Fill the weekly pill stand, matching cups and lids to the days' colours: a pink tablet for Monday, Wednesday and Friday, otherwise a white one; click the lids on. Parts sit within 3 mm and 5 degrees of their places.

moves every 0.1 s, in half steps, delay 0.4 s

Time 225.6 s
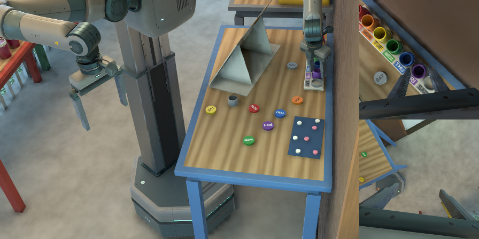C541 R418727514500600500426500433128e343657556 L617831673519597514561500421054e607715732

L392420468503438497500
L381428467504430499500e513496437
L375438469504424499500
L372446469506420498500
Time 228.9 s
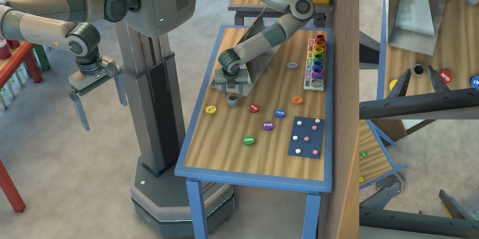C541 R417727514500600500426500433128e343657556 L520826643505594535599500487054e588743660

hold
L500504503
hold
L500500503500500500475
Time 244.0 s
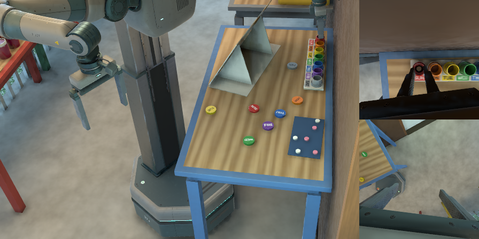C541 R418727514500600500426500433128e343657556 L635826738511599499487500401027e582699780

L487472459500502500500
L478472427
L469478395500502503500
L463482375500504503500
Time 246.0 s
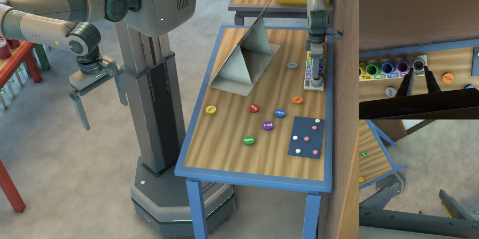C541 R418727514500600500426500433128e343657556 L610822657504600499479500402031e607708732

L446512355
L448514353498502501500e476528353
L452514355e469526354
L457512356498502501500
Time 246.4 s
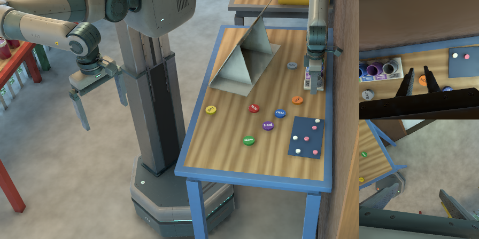C541 R418727514500600500426500433128e343657556 L603825634502600500477500403031e610713709

L457514359500502503500
L458514363
L460516372498502501500
L463516387
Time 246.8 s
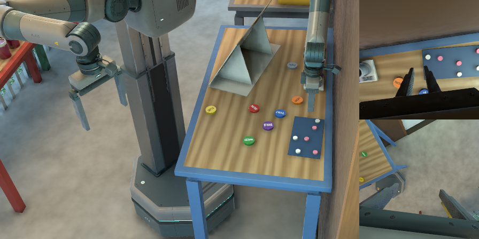C541 R417727514500600500426500433128e343657556 L595827610501600500476500403031e607717686

L471518415
L481518443
L491514471
hold
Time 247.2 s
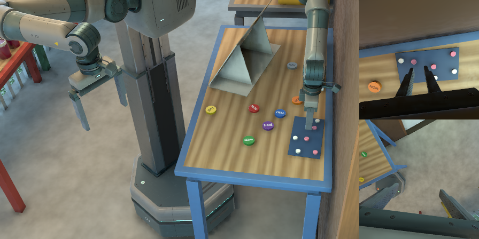C541 R417727514500600500426500433128e343657556 L589830588500600501475500403031e600722665

hold
hold
hold
hold
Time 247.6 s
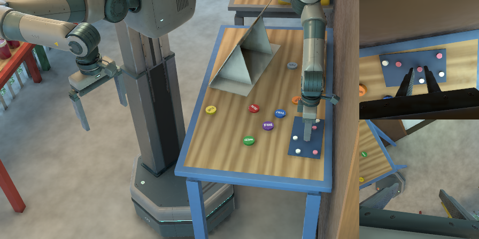C541 R417727514500600500426500433128e343657556 L586832579500600500475500403031e593726654

hold
L501498504
hold
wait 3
L501504504
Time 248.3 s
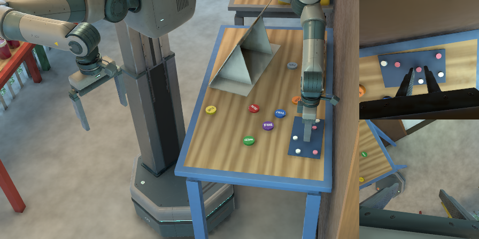C541 R417727514500600500426500433128e343657556 L586833578500600500475500403031e593726654

L501510504
L501516504
L501516502
hold
L501506502
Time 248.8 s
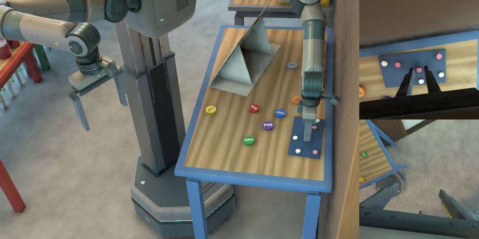C541 R417727514500600500426500433128e343657556 L586833579500600500475500403031e593726654

hold
hold
L500500503
L500500503500502500470
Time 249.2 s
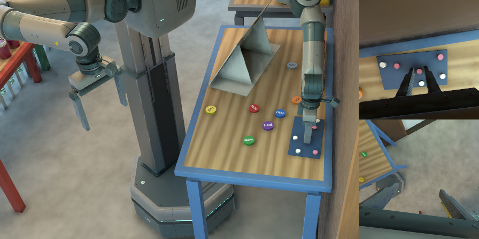C541 R417727514500600500426500433128e343657556 L586836579500600500475500403031e592728654

hold
L498498501
hold
hold
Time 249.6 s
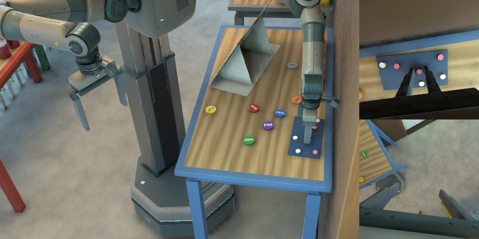C541 R417727514500600500426500433128e343657556 L586836579500600500475500403031e592728654

L500498503
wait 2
L501488507
L503478516
L511470541
L523466567
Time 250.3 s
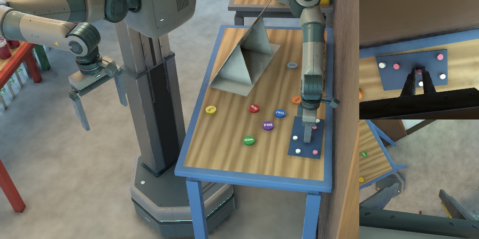C541 R417727514500600500426500433128e343657556 L586836578500600500474500403017e592728653

L534466597
L541470620
L543474636
L543476644e549464621
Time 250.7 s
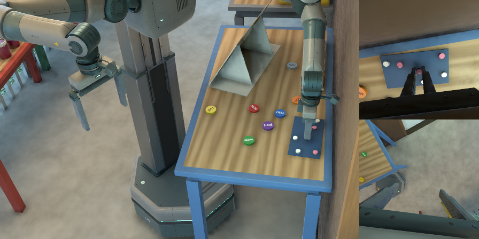C541 R417727514500600500426500433128e343657556 L587833582500600500474500404017e594726656

L541478648
L541480651
L542482650
L543482647
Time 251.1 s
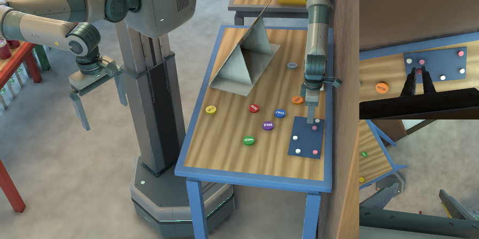C541 R418727514500600500426500433128e343657556 L592829597501600499474500404017e602721672

L545484647
L547486646
L547488646
L545488647
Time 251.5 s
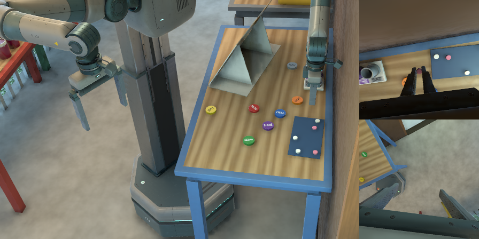C541 R417727514500600500426500433128e343657556 L600826623500600499474500404017e609715694

L542488650e483470629
L539486650
L541486648
L542486647
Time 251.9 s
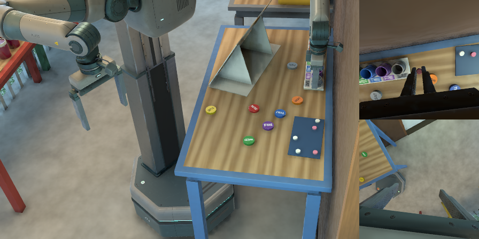C541 R418727514500600500426500433128e343657556 L606824643500600499474499404017e610712716

L547488649
L551490651
L552490649
L552490649
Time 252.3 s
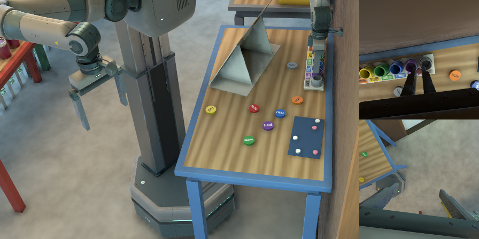C541 R418727514500600500426500433128e343657556 L613822667500600499474500404017e606707737

L547492649
L541496648
L535500635
L531504618502498499500
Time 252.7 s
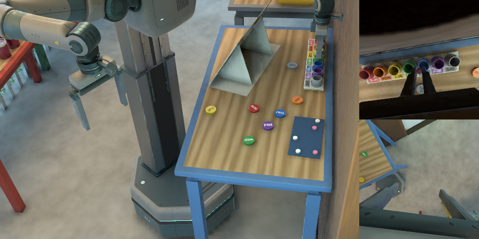C541 R418727514500600500426500433128e343657556 L621820690500600500474499403017e599704756

L524508587
L516510560
L509508532
hold
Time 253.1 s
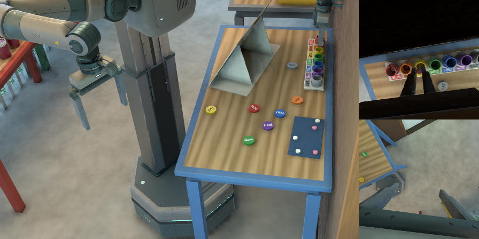C541 R418727514500600500426500433128e343657556 L628820716500600499474499403017e590701770

hold
hold
L498498501
hold
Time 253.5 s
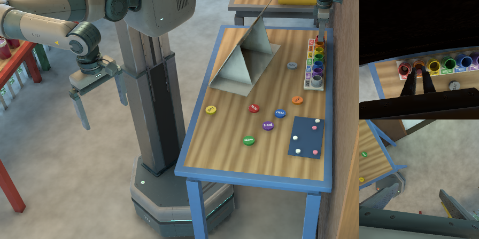C541 R418727514500600500426500433128e343657556 L631822725500600500475500403017e588700774

hold
hold
L499498498
L497498497
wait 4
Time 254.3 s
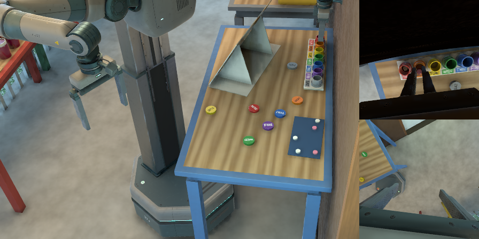C541 R418727514500600500426500433128e343657556 L631822725500600500475500403017e588700774

L500506500
L501514502
L501520502
L501518502
L501514502
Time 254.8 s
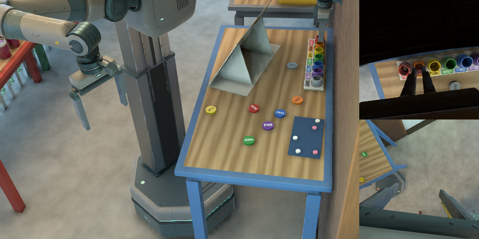C541 R418727514500600500426500433128e343657556 L631822725500600500475500403017e588700773

L498510501500500500515
L497506500500500500510
hold
L497500500
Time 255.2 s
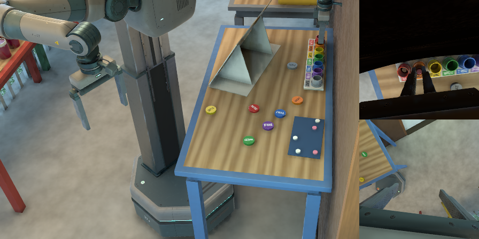C541 R418727514500600500426500433128e343657556 L632825725500600500475500403017e589701772

hold
hold
hold
L497488497
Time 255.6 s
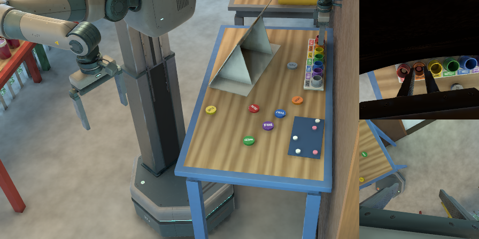C541 R418727514500600500426500433128e343657556 L632826725500600500475500403027e590701771

L494478490
L486472465
L473470437
L460472403
L451478379
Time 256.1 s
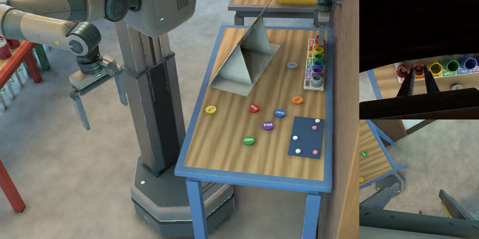C541 R418727514500600500426500433128e343657556 L631825724500600500475500403027e589701771

L447486362e544512434
L444492359e550512419
L444496359e552512407
L444500362
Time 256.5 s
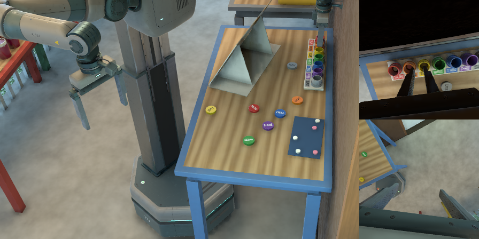C541 R418727514500600500426500433128e343657556 L627821714500600500475500403027e590701770

L443504360
L440508357
L439508358
L438508361498502501504e535526377
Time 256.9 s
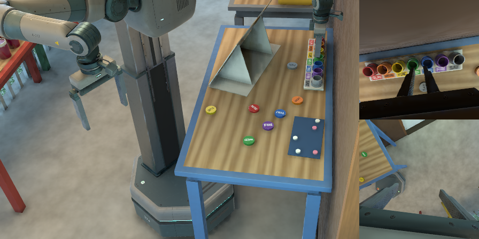C541 R418727514500600500426500433128e343657556 L619820691500600500475501403027e597703759

L440512363e530524371
L441514361e523528363
L443514360e517528358
L441512359e510528359
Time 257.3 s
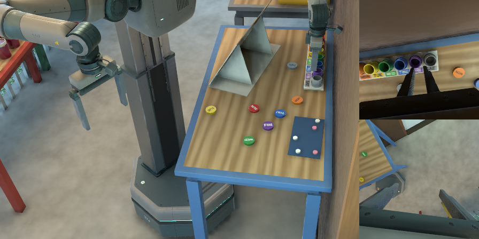C541 R418727514500600500426500433128e343657556 L610822669500600501475501403027e605707741

L440508360e501528355
L440508360e494526359
L440508360
L440508360
